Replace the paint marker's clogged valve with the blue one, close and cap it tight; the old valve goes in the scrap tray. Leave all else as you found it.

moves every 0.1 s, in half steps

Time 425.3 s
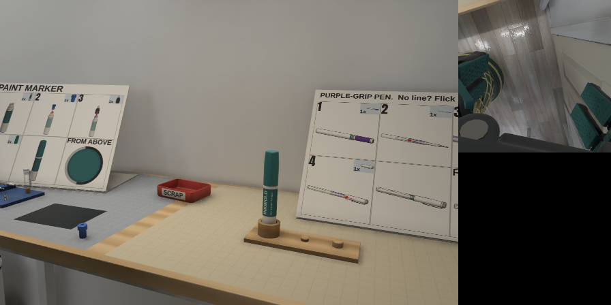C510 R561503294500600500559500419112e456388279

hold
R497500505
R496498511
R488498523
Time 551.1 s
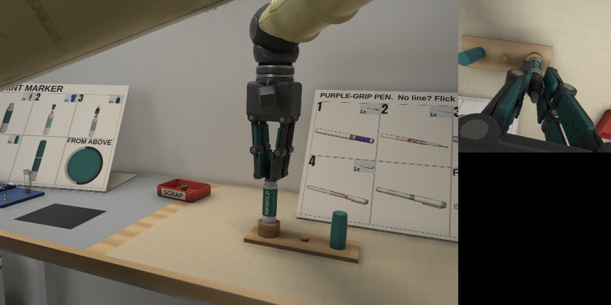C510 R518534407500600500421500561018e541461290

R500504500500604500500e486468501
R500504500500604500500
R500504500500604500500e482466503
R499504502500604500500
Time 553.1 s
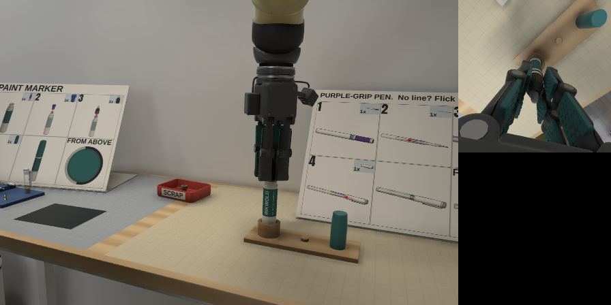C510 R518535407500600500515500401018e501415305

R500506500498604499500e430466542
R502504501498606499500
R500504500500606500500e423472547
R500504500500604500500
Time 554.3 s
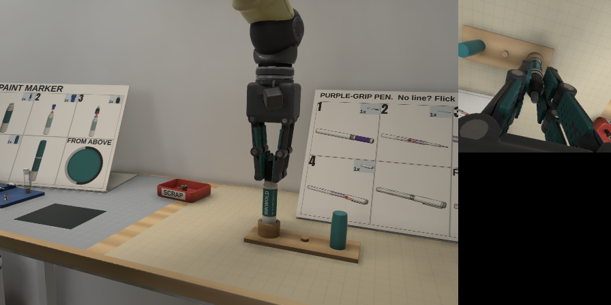C510 R518535407500600500410500543018e458405332

hold
hold
R499502502
R499500502500498500522
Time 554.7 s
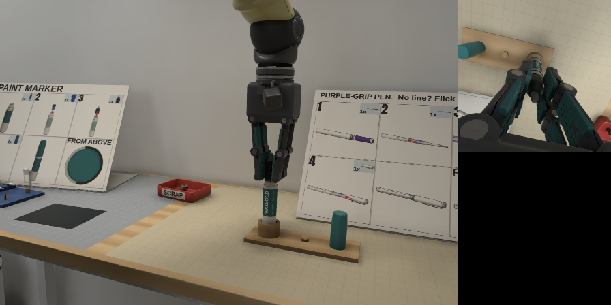C510 R518535407500600500410500544018e457405332

hold
hold
hold
hold
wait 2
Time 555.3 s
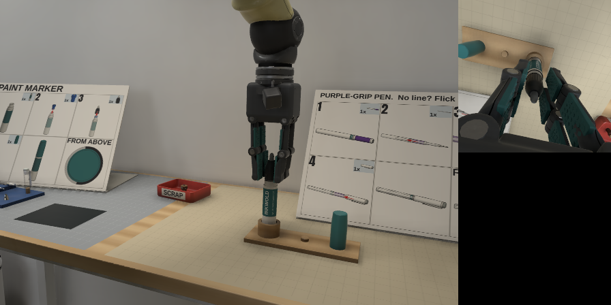C510 R518535407500600500410500543036e457405332

hold
R500500500500496500500
R500500500500478500500
R500500500500454500500
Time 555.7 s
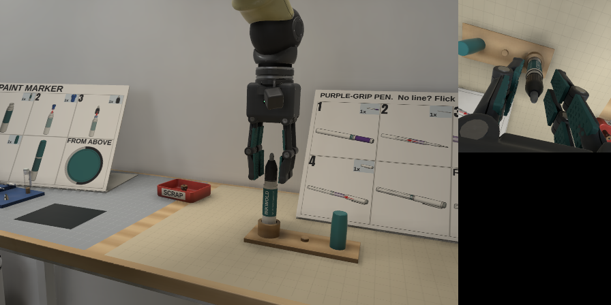C510 R518535407500600500408500540040e459405331

R498500499500428500500
R498500499499406502500e574502451
R500500500499398502500
R502500501500396500500e582512449
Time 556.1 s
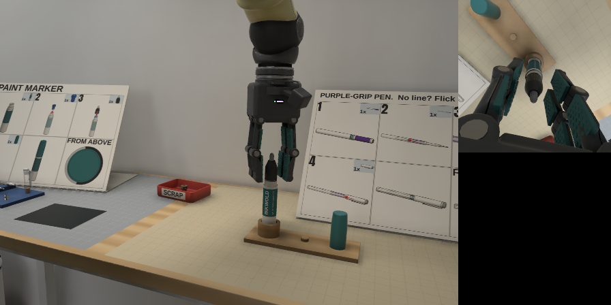C510 R518535407500600500404500472040e473405322

R499500502500396500500
R500500500500398500500e580522453
R503500499500398500500
R502498501500396500500
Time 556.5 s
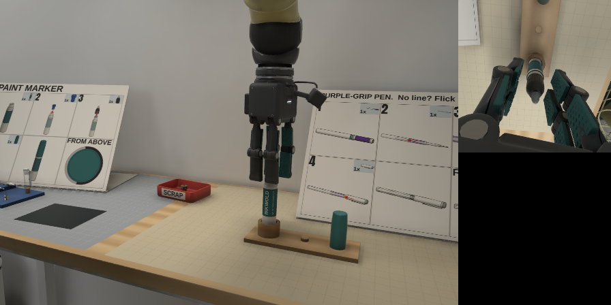C510 R518535407501600500453500411040e490410311

R499498502499396502500e575536457
R497502501499396502500
R501502498500396500500e571544463
R500500500500398500500
